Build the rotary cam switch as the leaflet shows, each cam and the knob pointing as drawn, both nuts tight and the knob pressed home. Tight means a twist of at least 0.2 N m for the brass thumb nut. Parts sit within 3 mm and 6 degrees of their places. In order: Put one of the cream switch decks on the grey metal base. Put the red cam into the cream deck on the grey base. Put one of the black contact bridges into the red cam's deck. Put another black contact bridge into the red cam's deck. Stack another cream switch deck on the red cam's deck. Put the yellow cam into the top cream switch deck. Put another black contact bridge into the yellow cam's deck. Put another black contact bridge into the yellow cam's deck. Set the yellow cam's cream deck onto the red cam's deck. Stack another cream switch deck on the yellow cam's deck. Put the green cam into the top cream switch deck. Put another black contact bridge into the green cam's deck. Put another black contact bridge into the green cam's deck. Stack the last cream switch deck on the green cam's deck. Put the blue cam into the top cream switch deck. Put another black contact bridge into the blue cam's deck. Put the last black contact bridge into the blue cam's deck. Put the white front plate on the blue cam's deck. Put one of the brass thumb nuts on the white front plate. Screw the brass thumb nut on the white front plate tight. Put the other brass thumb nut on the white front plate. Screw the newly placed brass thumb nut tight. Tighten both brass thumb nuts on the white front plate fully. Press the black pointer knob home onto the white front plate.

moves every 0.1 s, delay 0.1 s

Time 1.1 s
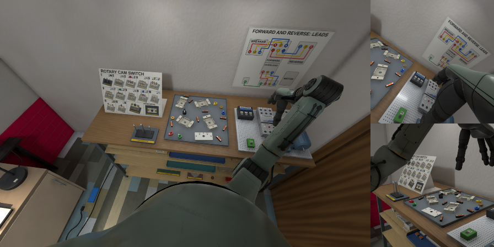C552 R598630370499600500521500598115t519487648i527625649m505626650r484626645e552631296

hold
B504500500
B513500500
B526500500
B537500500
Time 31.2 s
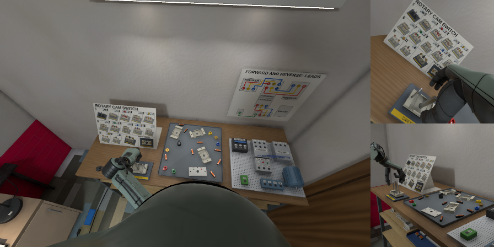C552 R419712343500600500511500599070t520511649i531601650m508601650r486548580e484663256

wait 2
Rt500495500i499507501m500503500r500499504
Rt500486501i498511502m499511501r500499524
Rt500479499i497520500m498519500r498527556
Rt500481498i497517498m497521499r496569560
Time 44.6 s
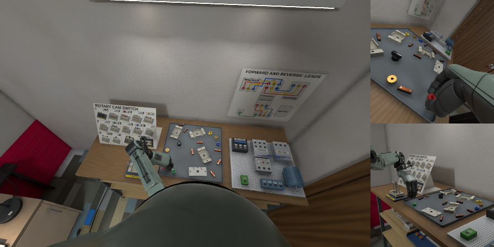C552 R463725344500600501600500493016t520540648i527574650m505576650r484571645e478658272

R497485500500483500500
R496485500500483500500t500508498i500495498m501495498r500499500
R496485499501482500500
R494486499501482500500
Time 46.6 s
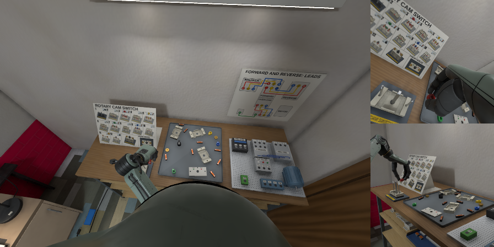C552 R441701342499600500526500597015t520540648i527573649m506576650r484570645e492664250

R484499499500482501500
R484499499500482501500
R484500499500483500500
R484499499500483500500
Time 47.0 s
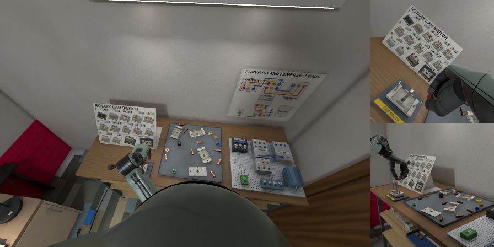C552 R434700342499600499498501600015t520540648i527573649m506576650r484570645e493664249

R484499500500482501500
R484499500500482501500
R485499499500483501500
R486499499500484501500
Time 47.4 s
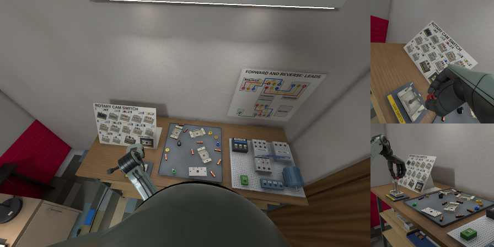C552 R426700342499600499471501596015t520540648i527573649m506576650r484570645e493664250

R488499500500486500500
R490500501500490500500
R493502500500493501500
R497505499500496501500
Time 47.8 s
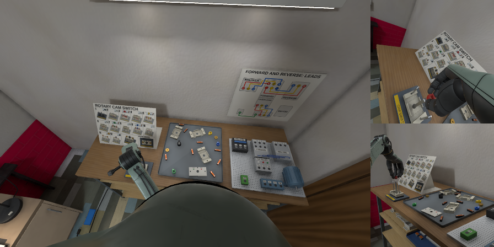C552 R421700342500600499453501588015t520540648i527573649m506576650r484570645e491664252

R499508499500498500500
R500509500
R500509500
R500507500
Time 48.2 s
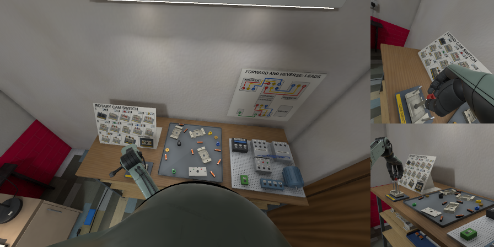C552 R420704342500600499450501587015t520540648i527573649m506576650r484570645e492664251

hold
hold
hold
R500500499
hold
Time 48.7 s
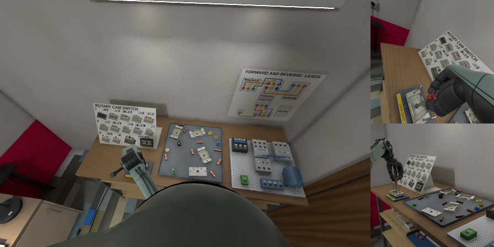C552 R420705342499600499451500587015t520540648i527573649m506576650r484570645e492664251

R499501499
hold
R500502500
R500502500t500509498i500497500r500499500
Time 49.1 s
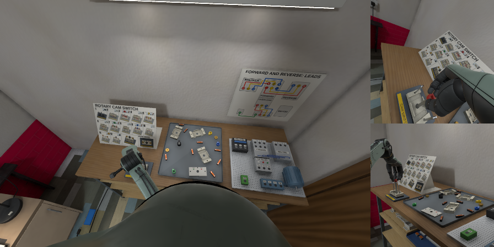C552 R420705341499600499451500587015t520540648i527573649m506576650r484570645e492664251

R500502500
R500503500
R500503500
R500503500
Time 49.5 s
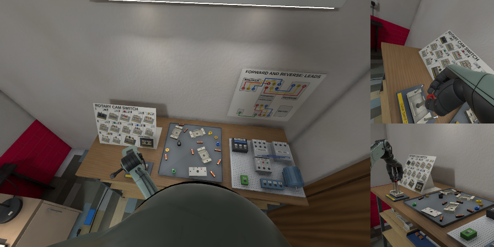C552 R420706341500600499451501587015t520540648i527574650m506576650r484569645e492664251

R500504500
R500504500
Rt500508498
hold
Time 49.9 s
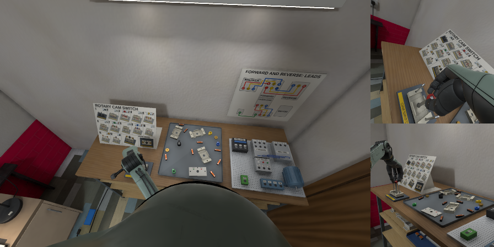C552 R420708341500600499451501587015t520540648i527574650m506576650r484569645e492664251

hold
R500504500m500496499
R500509500
R500511501t500507498i500498499
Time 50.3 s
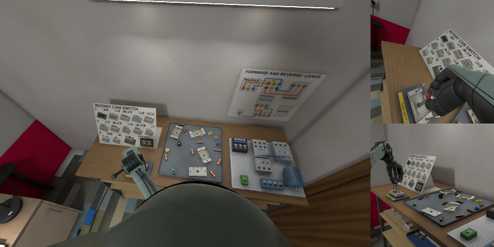C552 R420710341500600499451501587016t520540649i527573650m505576650r484569645e492664250

R500511501t500506498
R500511500
R500512500500500501500t500507498
R500512500t500509497i500497499
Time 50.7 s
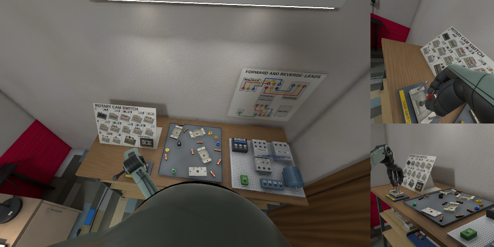C552 R420714341499600499450501587016t520540648i528573650m505576650r484569645e493664250

R500512500t500508498
R500512500t500506498i500498500
R500512500
R501512500
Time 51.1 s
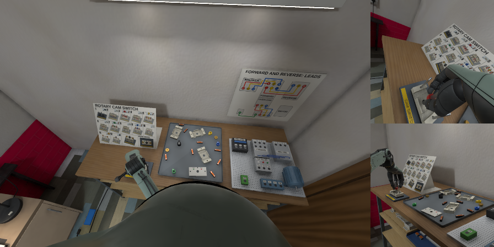C552 R420720341499600499450500587016t520540648i528573650m505576650r484569645e493664250

R500511500
R500510500
R500509500
hold
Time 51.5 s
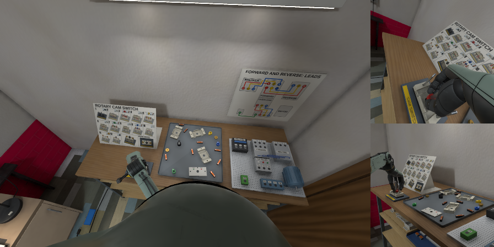C552 R420724341499600499450500587016t520540648i528573650m505576650r484569645e493664250

hold
hold
Rt500503499i500499499m500498499
Rt499500500i500499500m500499500
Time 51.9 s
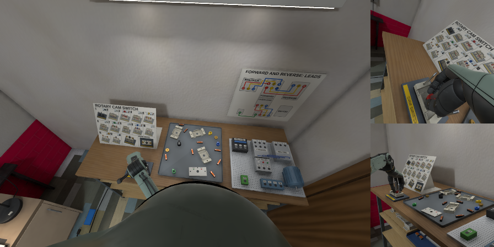C552 R420725341499600499451500587016t520540648i528573650m505576650r484569645e493664250

Rt500499500i500501500m500501500r500501500
Rm500501500
Rt500499500i500502500m500501500r500502500
Rt500498500i500502500m500502500r500502500
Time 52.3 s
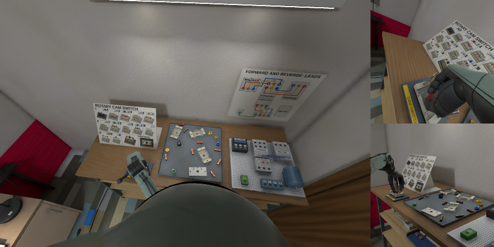C552 R420725341499600499451500587018t519539648i528574650m505577650r484570645e493664250

Rt500496500i500504500m500504500r500504500
Rt501495500i500503500m500505500
hold
R500501500t501495500m500504500
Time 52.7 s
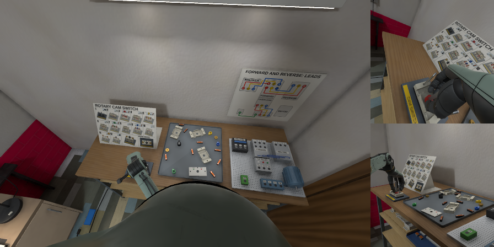C552 R420725341499600499451500587023t519537647i528578650m505580650r484574645e493664250

Rt501492501i500504500m500506501r500505500
Rt501490502m500507501r500509500
Rt501489502m500507501
Rt501490502i499501500
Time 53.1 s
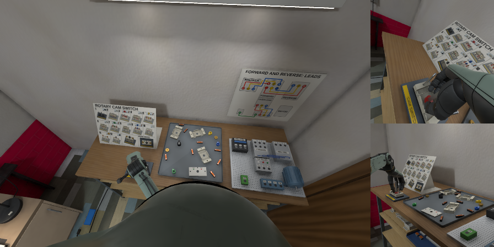C552 R420725342499600499451500587032t520532648i528582650m505585650r484580645e493664250

Rt500491501i499502500m500504500r500503500
hold
R500499500t500494500i500502500r500502500
R500494500t500502500
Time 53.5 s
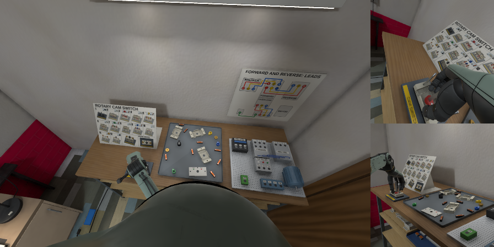C552 R420725341499600499451500587045t520522649i527584650m505588649r484584645e493664250

R500487500t500504499i500502499r500502500
R500480500i500502500m500497500
R500475500t500501499i500503500m500499500r500503500
R500473500m500499500
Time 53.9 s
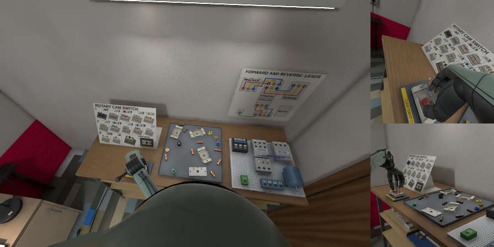C552 R420718341499600499451500587042t520526649i527586650m505588650r484586645e493664250

R500473500t500498500i500503500m500502500r500503500
R500475500
R500479500t500498500i500502500r500502500
R500485500m500501500
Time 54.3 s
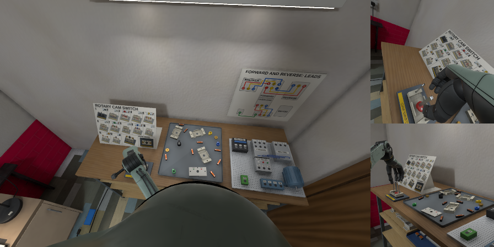C552 R420707341498600499451500587046t520524648i527589650m505589650r484589645e493664250

R500492501
R500497501
hold
hold
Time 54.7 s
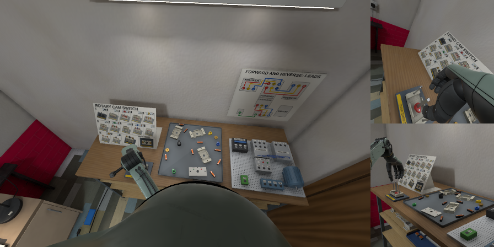C552 R420704341499600499451500587048t520523648i527589650m505590650r484590645e492664251

R503499502500501499500
R508498505500502498500
R514497510501504498500
R519497513502505497500t500499500i500501500r500501500
R524498516502507496500
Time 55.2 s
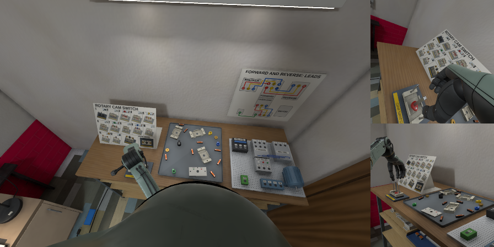C552 R424703344501600500454501589048t520523648i527589650m505590650r484590645e492664252

R528499518502509495500
R531504517503510494500
R531510516504512493500
R532516515504513492500
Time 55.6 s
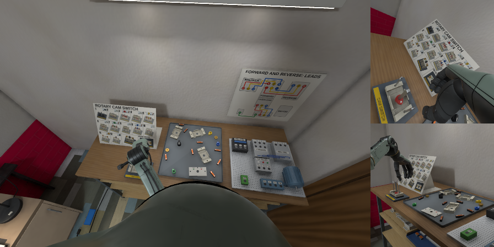C552 R436703351508600502465501594049t520522648i527590650m505590650r484591645e492664252

R531518514504513492500
R530519513504512492500
R528518512504511493500
R522517511503510494500
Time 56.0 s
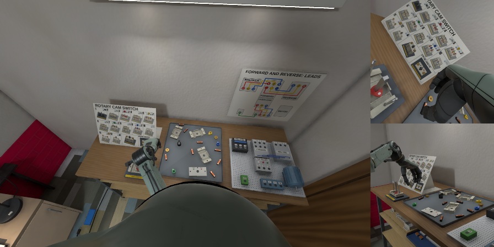C552 R452711359521598505486498599049t520522648i527590650m505590650r484591645e493664252

R516516508502508495500
R511514505502504497500
R508513504501502498500
R506513503
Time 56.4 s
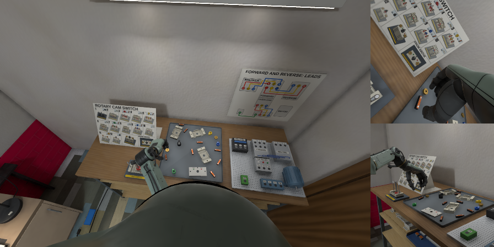C552 R459717361527596505495496600049t520522648i527590650m505590650r484591645e492664253

R505514503501500500500
R505515503
R504515502
R502513502
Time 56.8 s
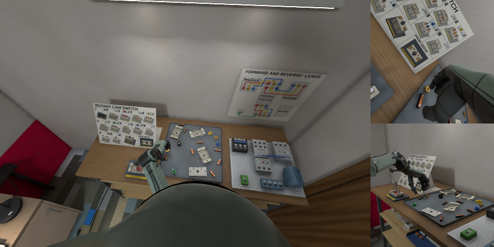C552 R462723363528596506496495600049t520522648i527590650m505590650r484591645e492664254

R502510501
R501505501
R501501500
hold
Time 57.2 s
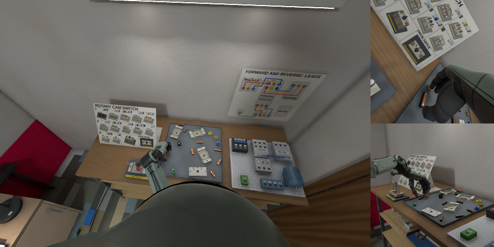C552 R462728364528596506496495600049t520522648i527590650m505590650r484591645e492664254

hold
R500504499
R501508499
R501509499
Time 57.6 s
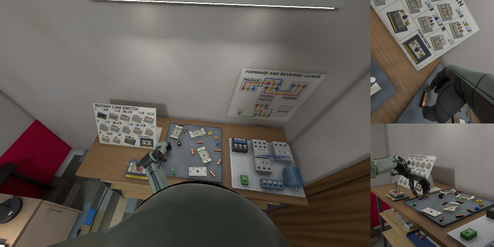C552 R463729363528596506496495600049t520522648i527590650m505590650r484591645e492664254

R500508500
R500508500
R500507500
hold
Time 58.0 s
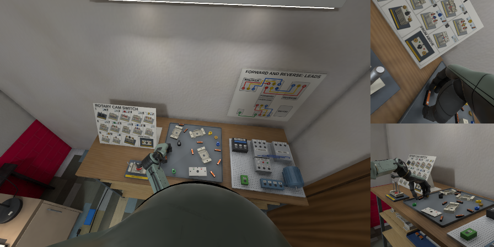C552 R463733363527596506496495600049t520522648i527590650m505590650r484591645e492664254

R501501500
hold
R500500500499500500500
hold
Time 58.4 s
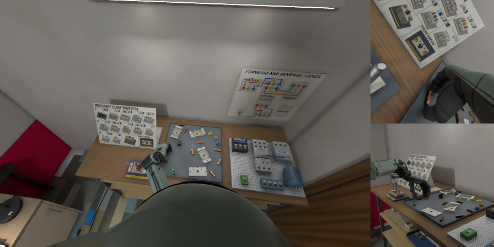C552 R463733363527596505496496600049t520522648i527590650m505590650r484591645e492664255

hold
Rt500501500i500498500m500498500r500498500
Rt500504500i500495500m500495500r500495500
Ri500495500
Rt500504500i500495500m500495500r500495500
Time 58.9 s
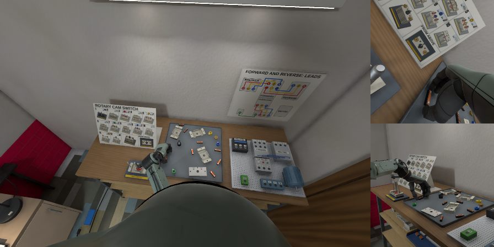C552 R463733363528596505496496600044t520524648i527587650m505587650r484588645e492664255

Rt500503500
Rt500503500i500499500
Rt500502500i500498500r500496500
Rt500505499i500496499r500495500
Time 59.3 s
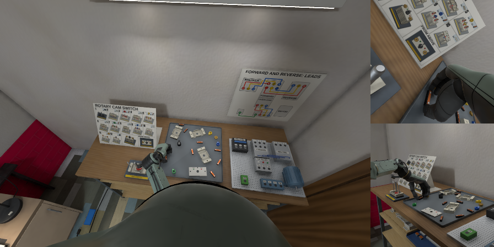C552 R463733363527596505496496600039t520526648i527585650m505583650r484584645e492664255

hold
Rt500506499i500494499m500498499r500496500
Rr500498500
hold
Rm500499500
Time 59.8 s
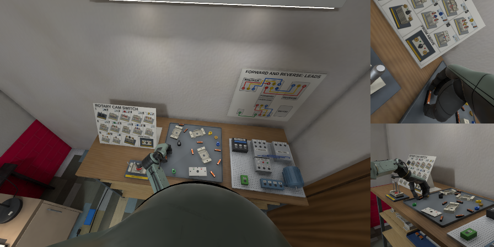C552 R463733363527596505496496600036t519528648i527584650m505581649r484578645e492664255

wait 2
R500498500
R500496500
R500495500t501505499i500495499r500499500
R500494500t501503500r500498500
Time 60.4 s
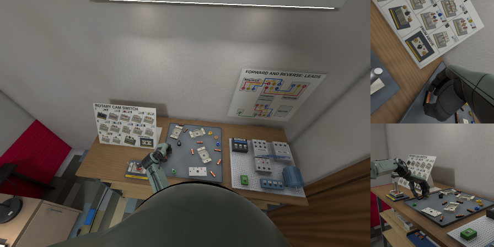C552 R463732363527596505496496600031t519531648i527581650m505581649r484578645e492664255

R500493500t500501500i500501500m500501500r500505500
R500492500t500497501i500504501m500503501r500507500
R500492500
R500494500t500497501
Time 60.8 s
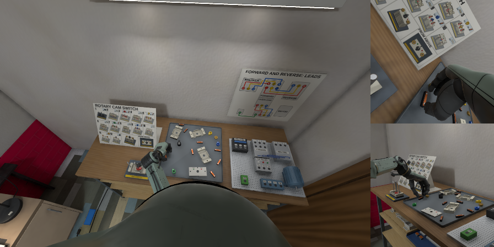C552 R463729363527596505496496600032t520531648i527582650m505582650r484582645e492664254

Ri500501500
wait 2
Rt500497500i500503500m500503500r500503500
Rt500494500i500506500m500506500r500506500
Rt500493500i500507500m500506500r500506500
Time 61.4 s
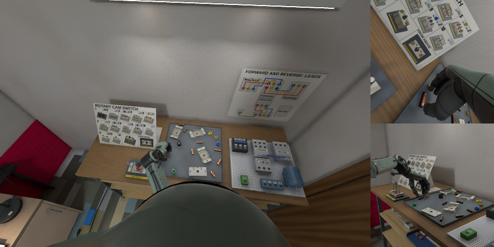C552 R463728363527596505496496600036t520529649i527584650m505584650r484584645e492664254

hold
Ri500502500
hold
hold
R500501499500498500500
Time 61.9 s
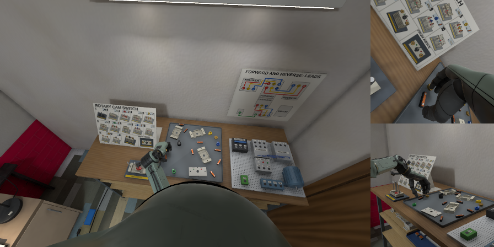C552 R463728363527596505496496600049t519522649i527590650m505590650r484590645e492664254

R500504499
R500507499500499500500
R500508500
R500508500
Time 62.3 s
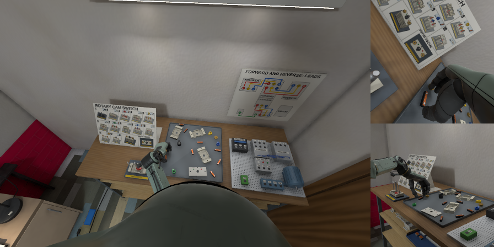C552 R463730363528596506494496600049t519522649i527590650m505590650r484590645e492664254

R500507500
R500506500
R500505500
R500504500
